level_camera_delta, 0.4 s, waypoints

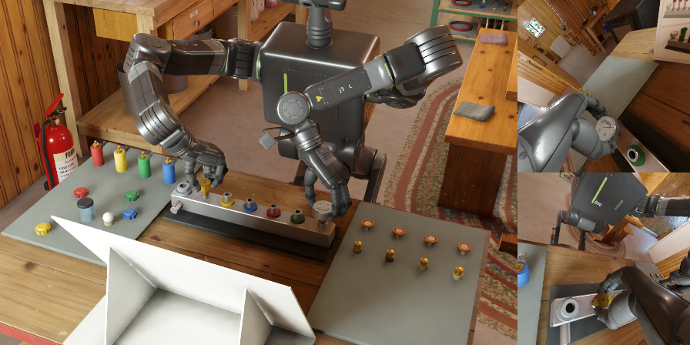R -121 810 1166, -1 100 1, 86 0 51, 20, tips 14 28 124, 24 63 125, 7 63 125, -10 41 58, -21 40 53. L 138 798 1059, 0 100 0, -73 0 68, 41, tips 15 -17 124, 24 -73 126, 6 -73 126, -9 -41 57, -21 -40 52. Base. Camera 896, 0 56 83, 100 0 0

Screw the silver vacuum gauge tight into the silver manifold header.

R500500500499570500485t502513496i499493498m500494497r499501499l500501498 L500499500500570501486t501483497i499509499m500509498r500500500l501500500 B500500500
